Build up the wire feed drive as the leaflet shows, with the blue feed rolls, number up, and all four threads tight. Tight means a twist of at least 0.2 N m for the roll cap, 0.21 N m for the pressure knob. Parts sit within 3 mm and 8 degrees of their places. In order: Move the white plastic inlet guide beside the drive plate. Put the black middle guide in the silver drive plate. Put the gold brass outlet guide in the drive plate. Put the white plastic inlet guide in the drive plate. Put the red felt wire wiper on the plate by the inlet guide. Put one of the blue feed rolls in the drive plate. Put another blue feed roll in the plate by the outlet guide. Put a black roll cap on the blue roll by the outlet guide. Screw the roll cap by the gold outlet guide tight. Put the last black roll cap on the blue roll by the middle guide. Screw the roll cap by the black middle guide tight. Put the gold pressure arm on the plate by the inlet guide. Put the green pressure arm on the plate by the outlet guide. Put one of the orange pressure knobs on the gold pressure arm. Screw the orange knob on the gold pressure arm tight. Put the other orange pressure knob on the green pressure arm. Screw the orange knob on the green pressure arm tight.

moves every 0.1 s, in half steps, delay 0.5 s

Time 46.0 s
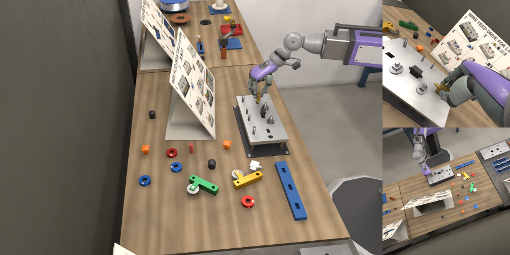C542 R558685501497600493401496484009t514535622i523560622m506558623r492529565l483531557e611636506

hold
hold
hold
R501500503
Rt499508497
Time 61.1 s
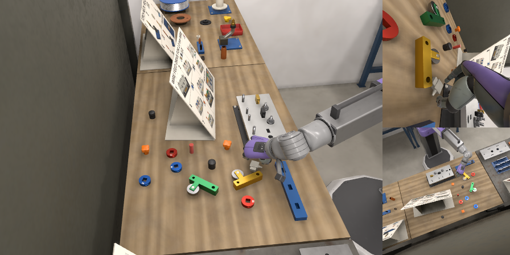C542 R547705434519588544408500538020t515520622i515575623m506536587r491531578l482532571e588655415

hold
hold
R502500501
hold
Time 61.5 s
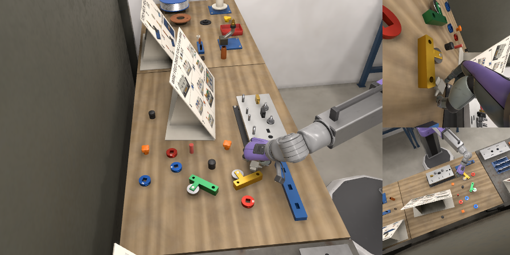C542 R548706434518588544408500538020t515520622i515575623m506536587r491531578l482532571e588656415

R501502503
hold
R502500504
R503500502
hold
R502502501
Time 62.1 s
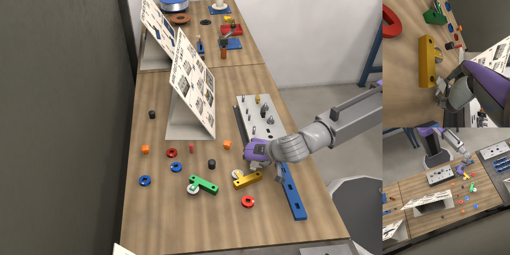C542 R548706434518588544408500538020t515520622i515575623m506536587r491531578l482532571e588656415

R500502500
R501498503t500499500
hold
Rt501499500
R502498501
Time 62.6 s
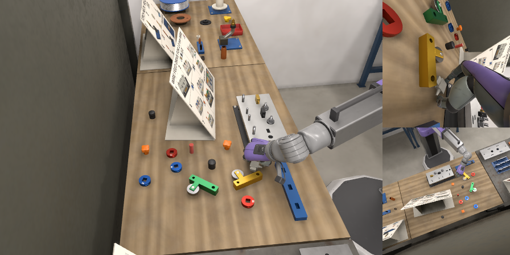C542 R548707434518588544408500538020t515521622i515575623m506536587r491531578l482532571e588657415

hold
hold
R500498500
hold
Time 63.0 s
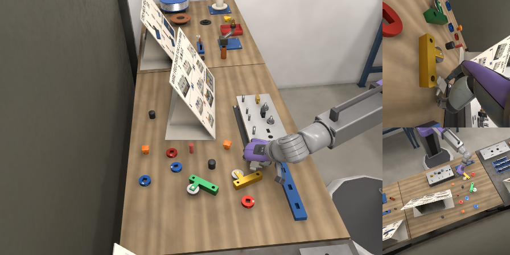C542 R548707434519588544408500538021t515520622i515575623m506536587r491531578l482532571e588657415

R500498500
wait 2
Rt500503500i499497500
Rt500505500i499496500
Ri500495500
Rt500504500i500494500
Rt500504500i500494499
Ri500495499
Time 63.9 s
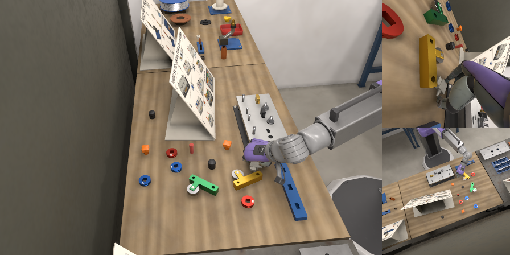C542 R548707433519588544408500538020t515520622i515574623m506536587r491531578l482532571e588657415

Rt500504500i500499500
Rt501503499i500498500m500500499l501500500
Rt501507498i501494499m500498496r500499496l501500497
Rt501506498i501493499l502499496
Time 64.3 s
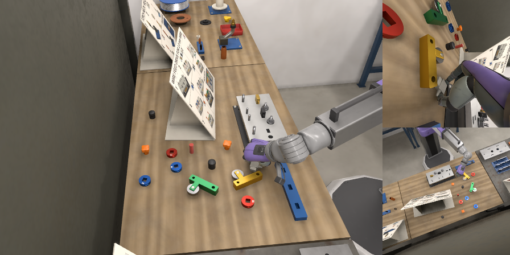C542 R548707433519588544408500538011t514525622i515567623m506536587r491531578l482532571e588657415

Rt501507499i501492499m500498496r500499496l502499496
Rt501504499i501495499m500498496r500499496l502499496
Ri501496499m500499496r500499496l501500497
Rr500499496
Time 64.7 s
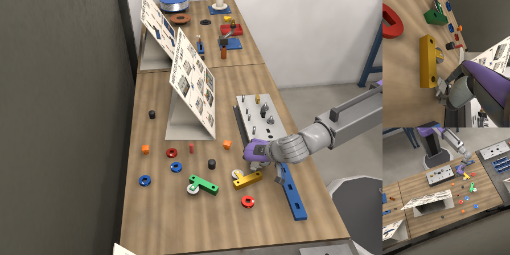C542 R548707433519588544408500538009t515527622i515567623m506536585r491531577l482532570e588657415

Rm500500498r500500497
hold
R502496501
hold
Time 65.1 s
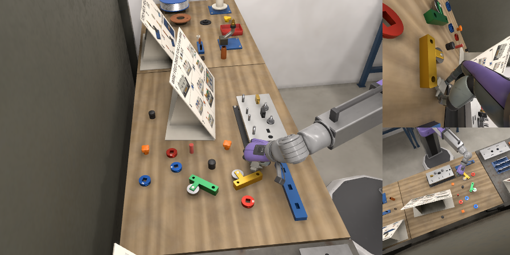C542 R548707433518588544408500538008t515527622i516566623m506533580r492530573l483530564e588657415

R502494501
R502492501
R501492503
R501492503
hold
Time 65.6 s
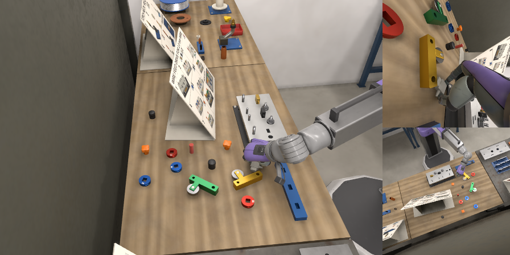C542 R548707433519588544408500538008t515527622i516566622m506533578r492530571l483531563e588657415

hold
R501496503
hold
hold
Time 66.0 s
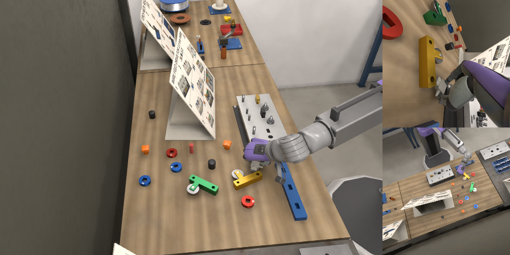C542 R548706433519588544408500538008t515527622i516566622m506533578r492530571l483531563e588656415

hold
R502490501
R503482502
R502468501
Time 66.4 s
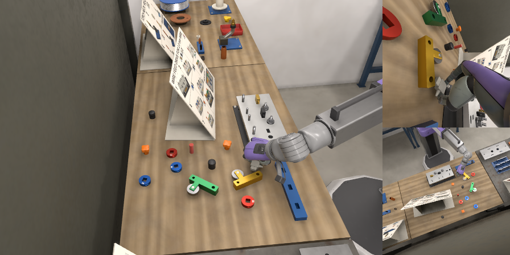C542 R548705433518588544408500538008t515527622i516566622m506533578r492530571l483531563e588655415

R501462498
R504464486499494502500
R507472472500490500500
R510484455500484500500
R509496445498482499500
